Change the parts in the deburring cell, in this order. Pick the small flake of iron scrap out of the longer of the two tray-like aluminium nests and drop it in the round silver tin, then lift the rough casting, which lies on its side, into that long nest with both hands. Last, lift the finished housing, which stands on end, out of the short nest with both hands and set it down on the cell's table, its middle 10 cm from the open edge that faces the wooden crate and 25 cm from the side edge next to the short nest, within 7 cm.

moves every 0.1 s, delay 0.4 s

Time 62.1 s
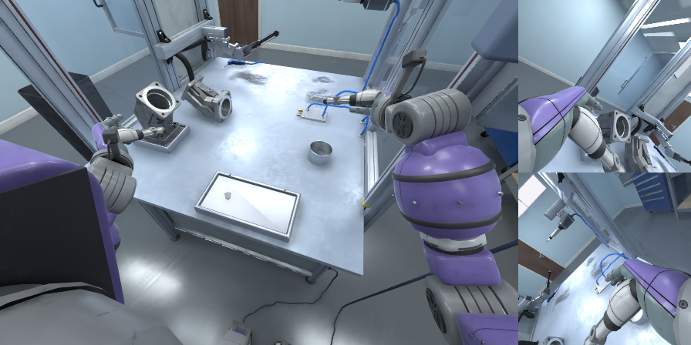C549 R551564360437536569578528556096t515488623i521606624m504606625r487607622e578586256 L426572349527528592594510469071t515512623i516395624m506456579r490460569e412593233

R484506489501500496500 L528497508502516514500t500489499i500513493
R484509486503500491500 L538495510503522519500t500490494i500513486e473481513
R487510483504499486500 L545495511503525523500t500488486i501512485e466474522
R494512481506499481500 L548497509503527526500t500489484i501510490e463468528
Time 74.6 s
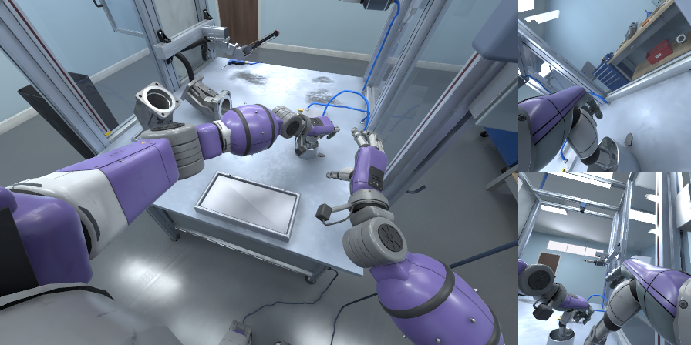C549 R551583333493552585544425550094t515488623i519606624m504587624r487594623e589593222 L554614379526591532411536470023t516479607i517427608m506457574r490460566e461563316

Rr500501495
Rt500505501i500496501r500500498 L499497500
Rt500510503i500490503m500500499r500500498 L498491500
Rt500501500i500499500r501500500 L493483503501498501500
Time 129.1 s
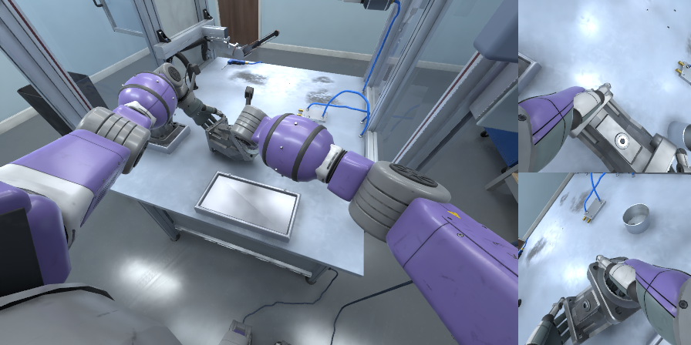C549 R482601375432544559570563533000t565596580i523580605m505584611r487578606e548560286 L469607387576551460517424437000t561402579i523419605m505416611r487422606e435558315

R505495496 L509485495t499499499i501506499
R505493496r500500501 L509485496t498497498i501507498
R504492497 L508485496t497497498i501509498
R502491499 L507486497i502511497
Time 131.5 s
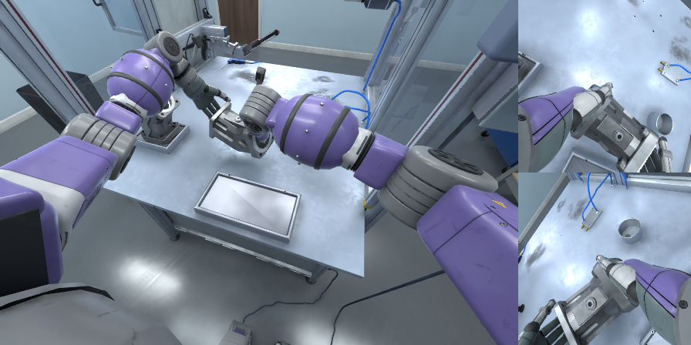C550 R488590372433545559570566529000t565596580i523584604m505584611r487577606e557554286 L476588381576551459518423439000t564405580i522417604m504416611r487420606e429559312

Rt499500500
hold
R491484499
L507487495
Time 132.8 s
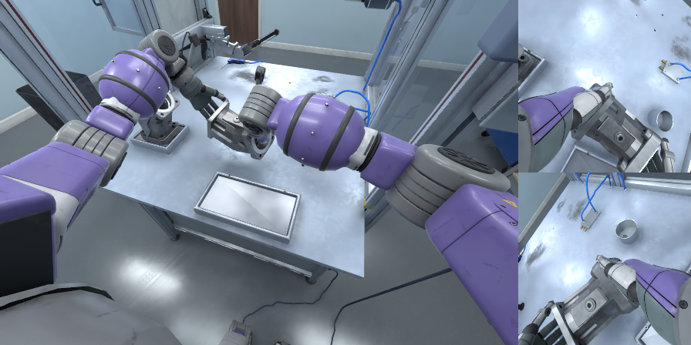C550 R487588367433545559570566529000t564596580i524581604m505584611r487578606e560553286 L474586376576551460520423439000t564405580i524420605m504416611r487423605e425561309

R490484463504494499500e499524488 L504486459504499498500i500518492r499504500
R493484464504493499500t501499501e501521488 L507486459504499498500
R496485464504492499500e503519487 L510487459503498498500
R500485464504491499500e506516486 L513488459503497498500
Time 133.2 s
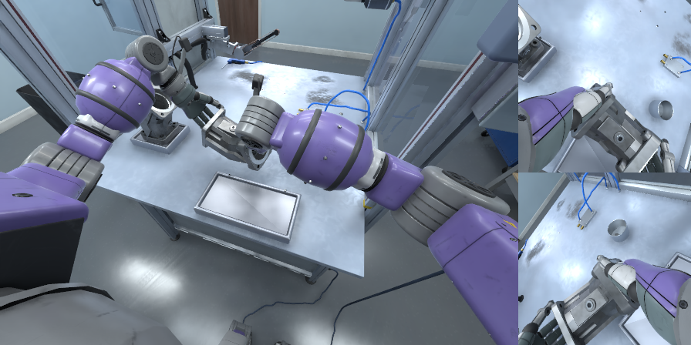C550 R486587354431545557569565531000t564596579i523581605m505584611r487578606e563560282 L473585363577551462521423440000t564405580i524420605m504416611r487423604e415566301

R502485465504491499500t502499501 L515488459504496498500r500504500
R503485466504491499500 L516488460504496498500
R503487467504491499500 L517489462504496498500
R502489471504492499500t502498501i501479492 L516491466503497498500r500504500
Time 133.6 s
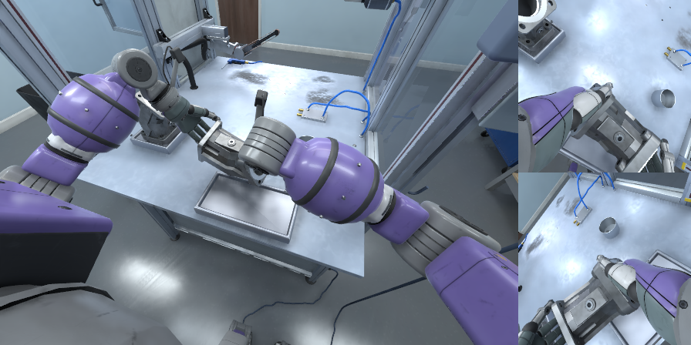C550 R487587339428545553567565535000t564596579i523581605m505584611r487578606e566572275 L474585348579551466525423441000t564405580i523420605m504416611r486422605e405569290

R501490475504492499500e508505492 L514492471503498498500
R499491482e503507492 L513493478504499498500
R497492488e498507495 L511494485
R495491492504496499500t501498502e495505497 L509493490504501498500i500518491
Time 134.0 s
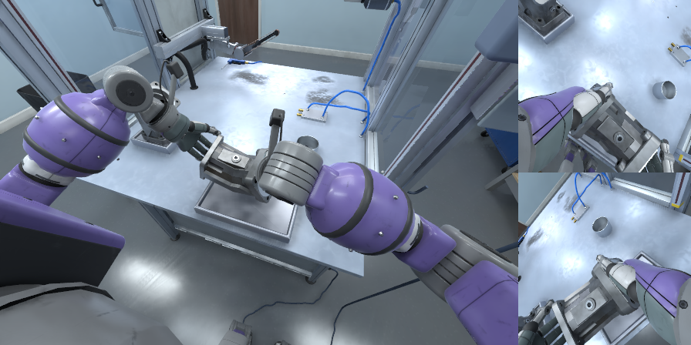C550 R491587326424545547564565541000t564596579i523581605m505584611r487578606e574577268 L478585334581552472529423443000t564405580i523419605m504416611r486422605e399570281

R493490496e493503500 L508492494r501505500
R492487498t500499502e493500504
L507489497i501519491r501505500
hold
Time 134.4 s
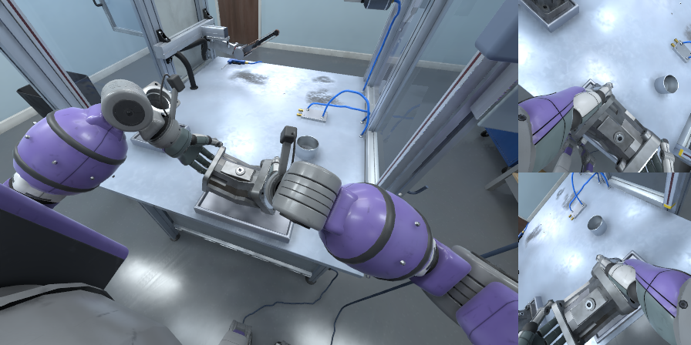C550 R494589318423545544563565542000t565596579i523581605m505584611r487578606e577582261 L480587326582551475531423444000t564405580i524419605m504416611r486421606e397572276

Rt501498502
Rt498499501
R491487498e493499505 L506490496
R490489497t501498501e491503502 L505491495r500506500
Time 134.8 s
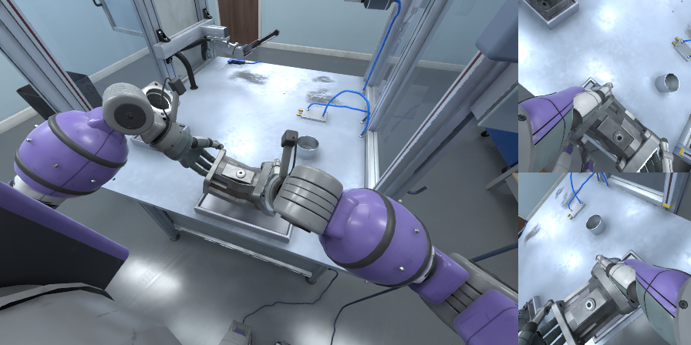C550 R494590318423546544563565542000t565596580i523581605m505584611r487578606e577584259 L480588325582551474531423445000t564405580i523418605m504416611r487421606e397572275

R490491496t500499501e490504500 L504494495
R491491498504495499500e492504500 L504495496504500499500i501520491
R493492502504494499500e497500502 L505497500504498499500
R496493506505494499500t500499502e502496505 L506497503504498498500
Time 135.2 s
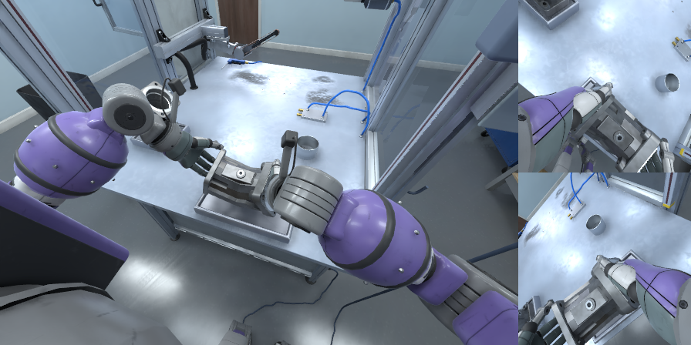C550 R494590318423546544563565543000t564595580i523581605m505584611r487578606e576584259 L480588325582551475531423445000t564405580i523418605m504416611r487421606e397572275

R498494506505494500500 L507497505505498498500
R500495505 L509495504505498499500
R502497501504496499500 L510494502
R504500498t499500501 L512495499
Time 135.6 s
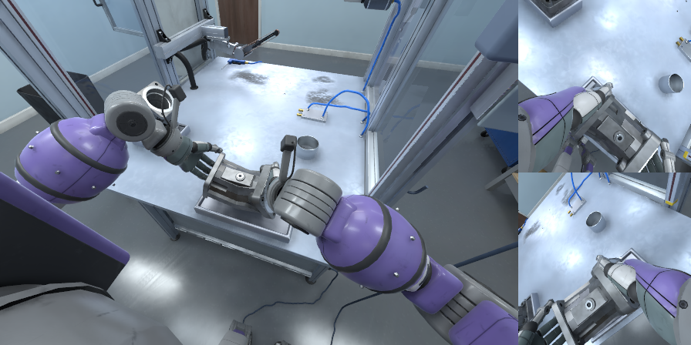C550 R494593318421546542561566544000t565595580i523581605m505584611r487578606e575587256 L480591325582551476532423445000t564405580i523419605m504416611r487422606e397573273

R504502497i499483492 L512496498i500516491r500500501
R503503497i499486493 L511496498r499497503
R502504497i499489494 L510497498i500511493r499494504
R502506497 L509498498i499509493r499493504
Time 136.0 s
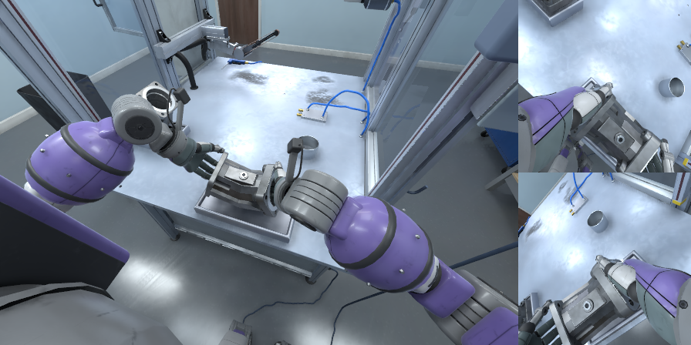C550 R497596320420545540560565547000t565595580i524577604m505584611r487578606e579587254 L481593327583551479534423445000t564405580i524423605m504416611r487426604e398574274

R501508497t498499503i499493496 L509498498i499507495r500491505
R500509498i500496498 L506498498i499505497r500496500
R499510498t497498505i500499500 L502499499i499503498r500499500
R497509497t498497505i500503502e503500498 Li500493503r500500499
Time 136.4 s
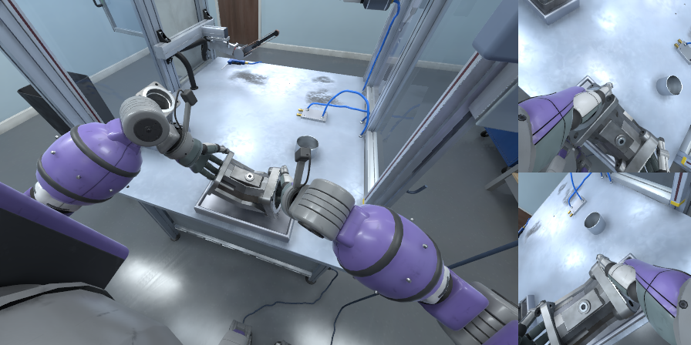C549 R500600320420544541560564548000t565596578i524571602m505584611r487578606e582587250 L485593327583552479533424444000t564405580i525429602m504416611r487427605e400576276

R494507497t498496507i499506503 Li499489505
R492505497t499495508i499511504 L498500499i499488505
Rt498495509i499511503 Li499492503
R490501496t497495510i500508502
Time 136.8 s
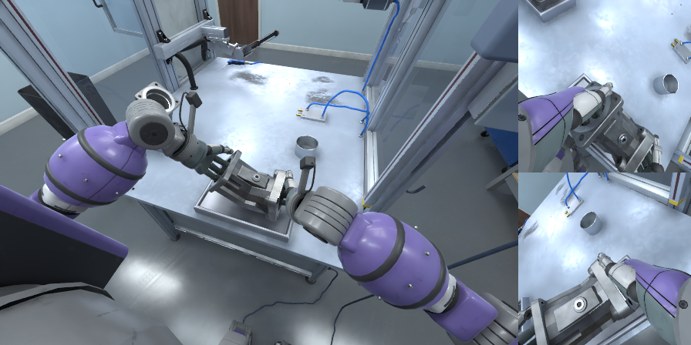C549 R503604320420544541560564548000t564599575i524567600m505584611r487578606e583588247 L487594327583551480533425443000t564405579i524433598m504416611r487421606e401577276

Rt495495510 Lr498499500
Rt494495511
L497499499
R492500496t494496510 L495497500r498499500
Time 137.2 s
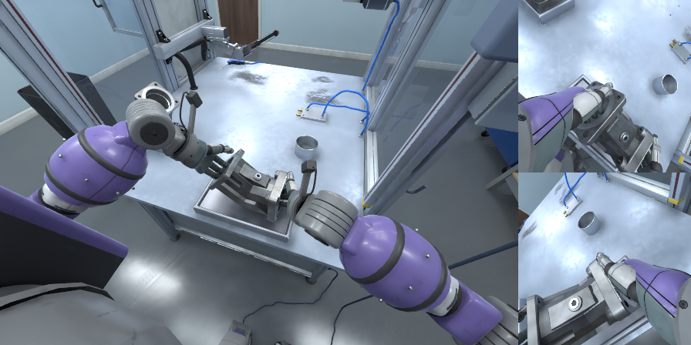C549 R504606320420544541560563549000t567597576i523578604m505584611r487578606e584588246 L487594327583552480533425442000t564405579i523420604m504416611r488422606e401577276

R495500495t493496510 L491494501r498499500
R500499493t493496510 L484489504500500500500r498499500
R505498493500498500500t494495510 L477486507501501502500r498499500
R509498494 L468487509503501507500
R513498494500500500500 L460491509506502514500r501500500
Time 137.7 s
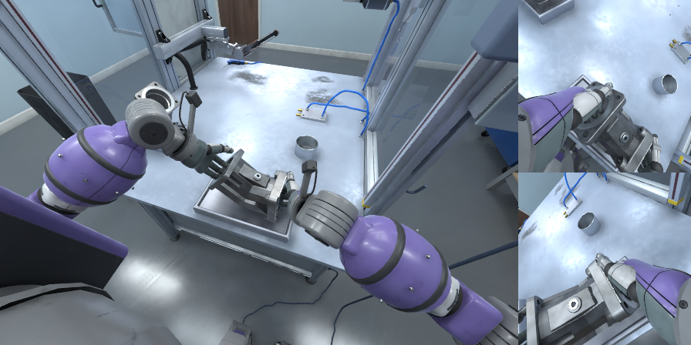C549 R504606320420544541560563549000t566596578i523580605m505584611r487578606e585588245 L486593327583552480533425442000t564405579i523419604m504416611r487422606e400577276

R516497494t496500502e515492490 L453498509509504522500
R517493496501501501500t502503496e516490491 L448504509512505529500
R515486497501500502500t504503494 L446507511515506534500
R512480496502500504500t504503494 L447507512516507536500
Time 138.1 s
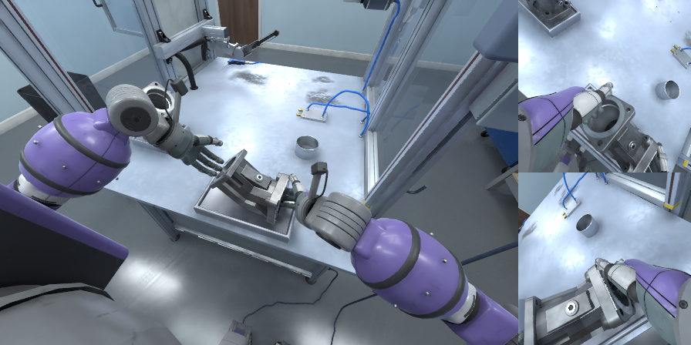C549 R509605318420544540560563549000t563592586i523580605m505584611r487578606e589587242 L478589330580556480536428441000t564405579i523419604m504416611r485421606e396571276

R510473497503500506500t503502495 L450505515516508536500
R507470498502500507500 L455503519516510536500
R503467500502500507500 L459499525516511536500
R498467501503500508500e506492505 L464496529516512535500
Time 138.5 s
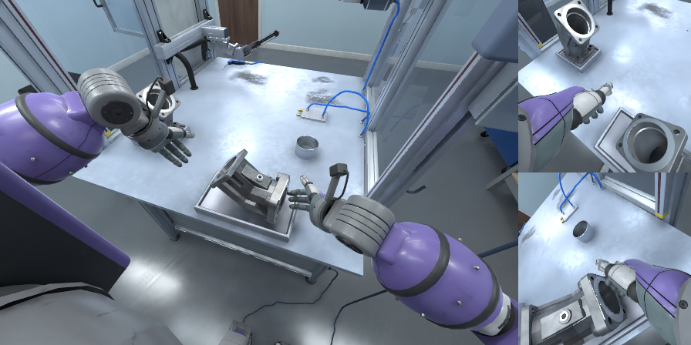C549 R515603316420543541559564549000t562593585i523580605m505584611r487578606e595583239 L455591335551585487554457428000t564405579i523419604m504416611r487421606e388557275

R495468502503500508500 L472494534517513534500
R494469501503500507500 L480494538518514533500
R495476501502500505500 L491493542519515531500
R497484501501500504500 L498493546519517531500
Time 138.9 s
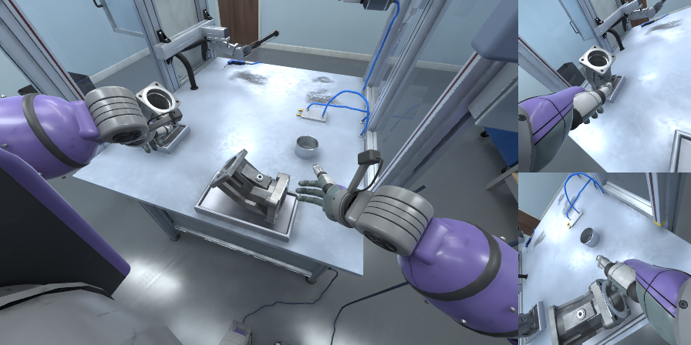C549 R518590316416534543553568551000t564595580i523580605m505584611r487579606e599580237 L434593344500600506553505415000t564405579i523419604m504416611r487421606e384545276

L505495549519517529500
R500497501501499501500 L509497547518517526500
L511499536515514520500
R500500500 L509499522510509512500
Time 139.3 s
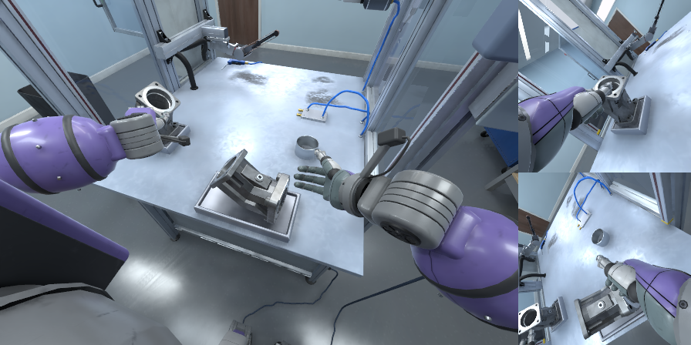C549 R516577316413524544546571553000t564595580i523580605m505584611r487579606e600578240 L423590360459585534523545414000t564405579i523419604m504416611r487421606e387551278

L506500511505505505500
hold
hold
hold
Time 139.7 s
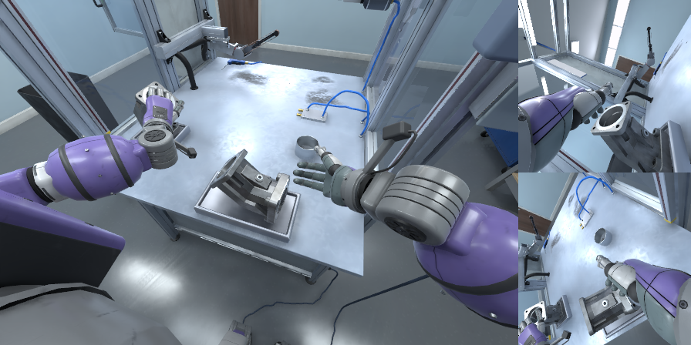C549 R515575316413521544544571554000t564595580i523580605m505584611r487579606e600578241 L424587379443554562484566427000t564405579i523419604m504416611r487421606e393562281

Li500500501
Lt509510507i500497508m500498502r500500501
Lt511538525i499489517m500494506r500498504
Lt494569540i499480518m500489510r501487512
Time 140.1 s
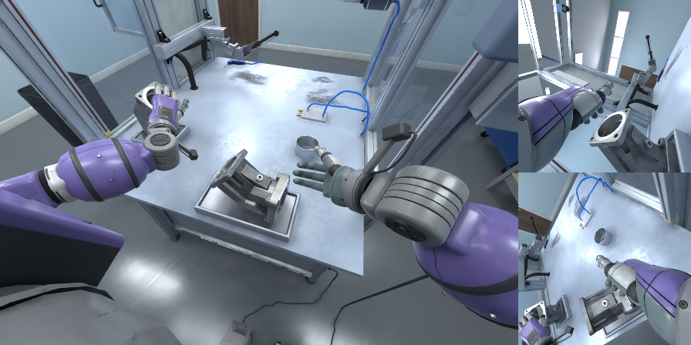C549 R515575316413521544544571554000t564595580i523580605m505584611r487579606e600578241 L426587383444549566478568430000t564405579i523419604m504416611r487421606e394564281

Lt455589537i498482511m500482511r501477514
Lt446569522i499491504m500488507r501477510
Lt456540506i499498501r500488504
Lt479520497i500498499m500496501r500496501
Lt491510497m500496501r500498500
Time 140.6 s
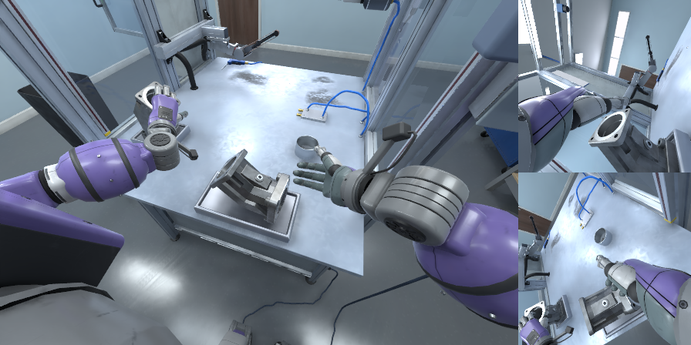C549 R515575316413521544544571554000t564595580i523580605m505584611r487579606e600578241 L426587383444549566478568430032t571452611i522402624m504407619r487413615e394564281

Lt495506498
Lt497500500i500499500m500501501r500501500
L499500501m500502500
L498501502t499494501i500499500m500502500r500503500
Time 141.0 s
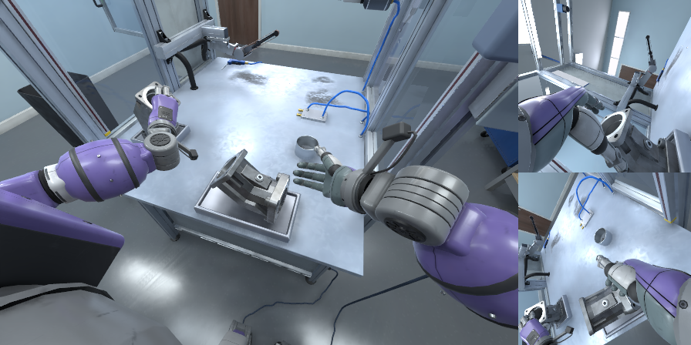C549 R515575316413521544544571554000t564595580i523580605m505584611r487579606e600578241 L426587383444549566478568431096t519508624i521397625m504396625r487395621e394564281

L497503504500499500500t500496501i500503500m500504500r500506500
L497505506t500495500i500506500m500507500r500507500
L496506506500499500500t500495500i500509500m500512500r500511500
L496506506500499500500t500493500m500512500r500507500
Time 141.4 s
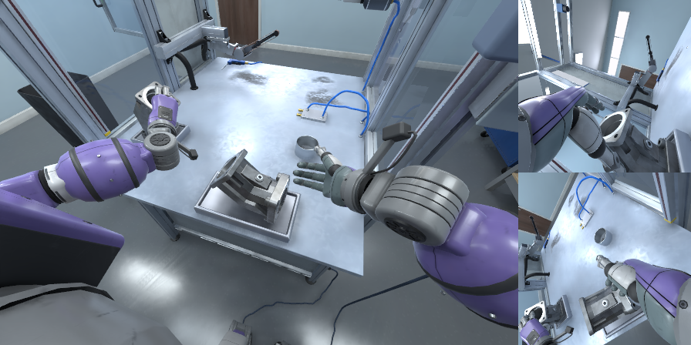C549 R515575316413521544545571554000t564595580i523580605m505584611r487579606e600578241 L426587383444549566478568430096t515511624i521397625m504396625r487396621e394564281

L496506506t500489500i500508499m500512500r500510500
L495506507501499500500t500496501i500499500m500501500r500504500
L493507508t500484500i500508500m500503499r500506500
L493507508t500497500i500503500m500504500
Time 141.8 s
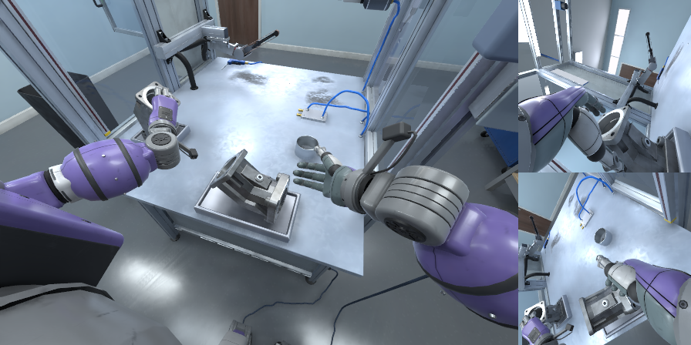C549 R515575316413521544545571554000t564595580i523580605m505584611r487579606e600578241 L424589385443549566479568430083t515503624i521406626m504405625r487406621e395565282

L492507508t500495499i500507499m500505500r500505500
L493506508t500500499i500504500m500505501
L494505507t500493500m500501500
L496503505t500499500m500501500
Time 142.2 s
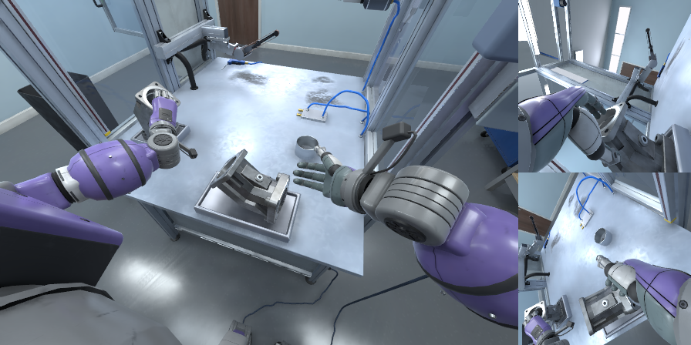C549 R515575316413521544545571554000t564595580i523580605m505584611r487579606e600578241 L422591388442549565480569430064t515491625i521412626m504412625r488413621e397567283

Lm500501500
hold
Lt500498500i500502500m500502500r500502500
Lt500495500i500504500m500505500r500505500
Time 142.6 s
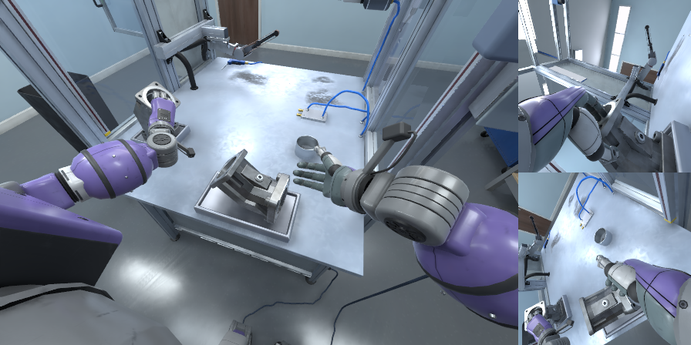C549 R515575316413521544545571554000t564595580i523580605m505584611r487579606e600578241 L419594391442548565479569431055t515487624i521417626m504417625r488416621e398568283

Li500504500m500505500r500505500
Lt500496500i500505500m500505500r500505500
Lt500496500i500505500m500505500r500505500
Lt500496500i500506500m500505500r500505500
Lt500496500i500506500m500505500r500505500
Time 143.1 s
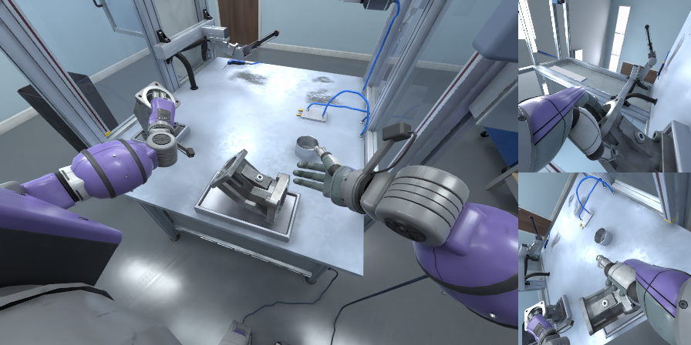C549 R515575316413521544544571554000t564595580i523580605m505584611r487579606e600578241 L419594392442549565480569431050t515486624i521420626m504420625r488420621e398568283

Lt500496500i500506500m500505500r500505500
Lt500496500i500506500m500505500r500505500
Lt500496500i500506500m500505500r500505500
Lt500496500i500507500m500505500r500505500
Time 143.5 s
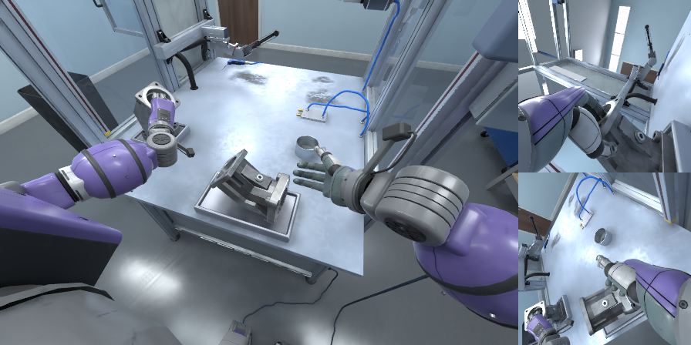C549 R515575316413521544544571554000t564595580i523580605m505584611r487579606e600578241 L419594392442549565479569431040t515481624i521426626m504426625r488426621e398568283

Lt499496500i500507500m500505500r500505500
Lt499496500i500507500m500505500r500505500
Lt500495500i500507500m500505500r500505500
Lt500495500i500501499m500505500r500505500
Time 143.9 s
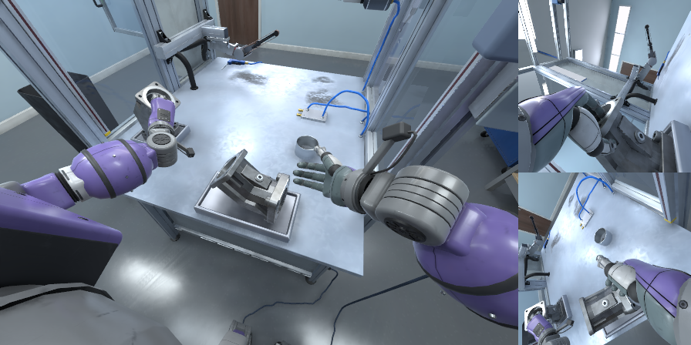C549 R515575316413521544545571554000t564595580i523580605m505584611r487579606e600578241 L419594392442549565479569431028t516477624i521434626m504433625r488432621e398568283

Lt500495500m500505500r500505500
Lt500500499m500505500r499500500
Lt500501500m500505500r500500499
L500500500m500506500r500500499
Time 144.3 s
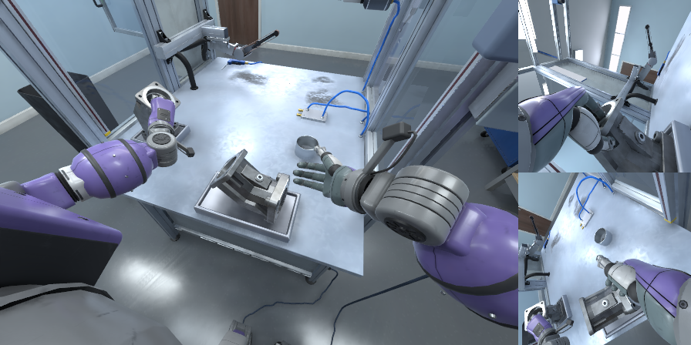C549 R515575316413521544544571555000t564595580i523580605m505584611r487579606e600578241 L419594392442548565480569431018t515472625i521439627m504439626r488438622e398568283

Lt501493499i500503499m500502499r501502499
Lt502477493i500511496m500505496
Lt504465485i499519492m500509493r501504499
Lt503472489i499516494r500505498
Li500516494m501511495
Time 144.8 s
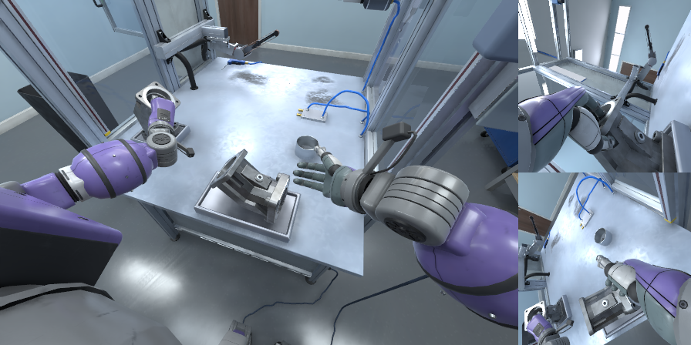C549 R515575316413521544545571554000t564595580i523580605m505584611r487579606e600578241 L419594392442549565479569431016t515472624i521439625m504444626r487438621e398568283

L500497500499499500500t503474489i501518493m501512494r500506498
L500496500499499499500t504470486i500520492m501513494
L499493501499499498500t503469486
L497490501498499497500m501512494r500506498
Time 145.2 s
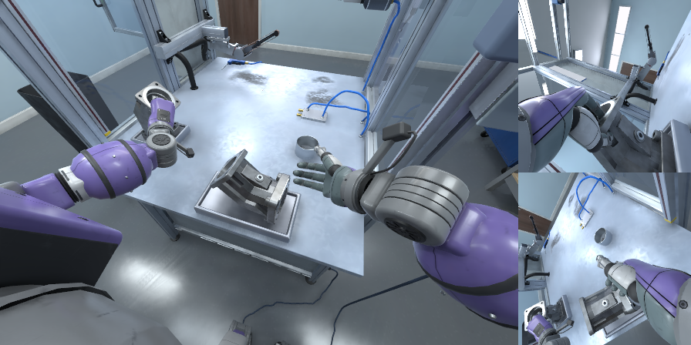C549 R515575316413521544545571554000t564595580i523580605m505584611r487579606e600578241 L419594392442548566479569431007t515465622i519441624m504443625r488439621e398568283

L495487502498499496500i501518492e494488503
L493484503499498495500t503466484m501510495r500504499
L490483503498497494500
L490483503498498494500
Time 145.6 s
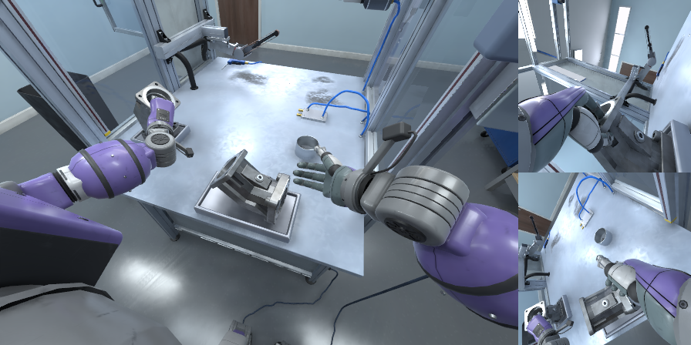C549 R515575316413521544545571554000t564595580i523580605m505584611r487579606e600578240 L418594392443550566480569430007t516466623i519442624m504444625r488440621e398567283

L491480502498498494500
L492480501498498494500
L494482500498498495500
L496485499498498496500
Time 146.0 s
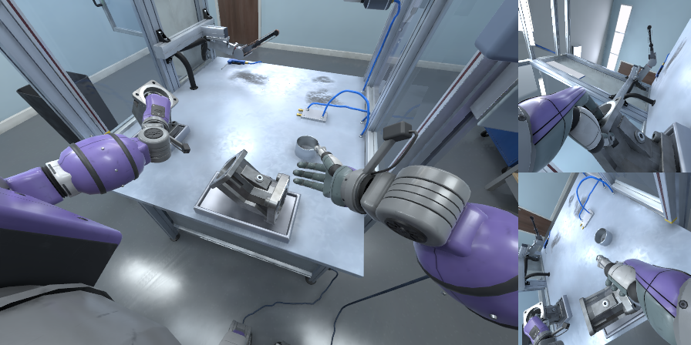C549 R515575316413521544545571555000t564595580i523580605m505584611r487579606e600578240 L417592392447554565483568429007t518467623i518444624m505445625r488440621e395564283

hold
hold
R501500498 L501488497
hold
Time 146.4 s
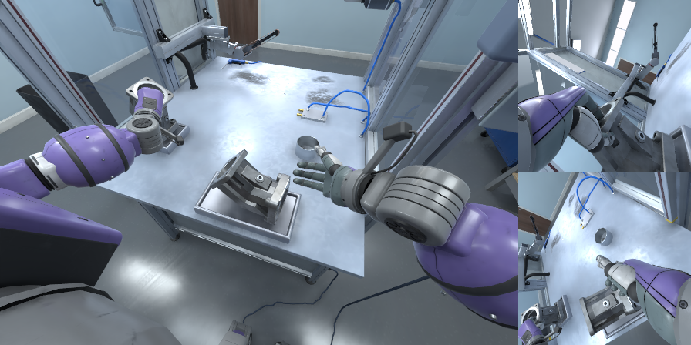C550 R515575316413522544545571554000t564595580i523580605m505584611r487579606e600578240 L414589393451560563488568427007t518466623i518444623m505445625r488440622e394560282

hold
L503488496
L504488495
L507488493500500499500
L510487491500501499500
L513486488500501500500
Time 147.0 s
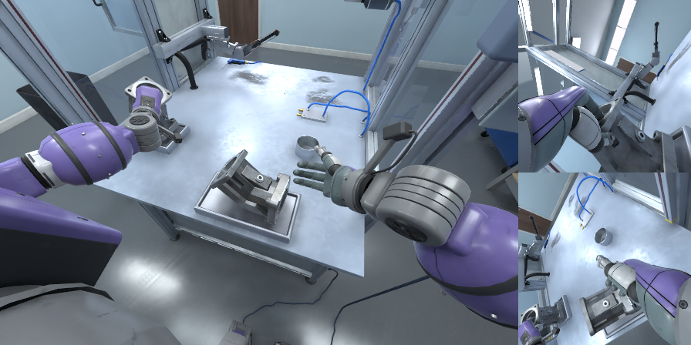C550 R515575316413522544545571554000t564595580i523580605m505584611r487579606e600578240 L413589393451561563489567427007t518466623i518444623m505445625r488440622e393559282

L515484487500502500500
L516483487499502499500
L516483487499502499500
L517483488500502499500t500466484r500505498
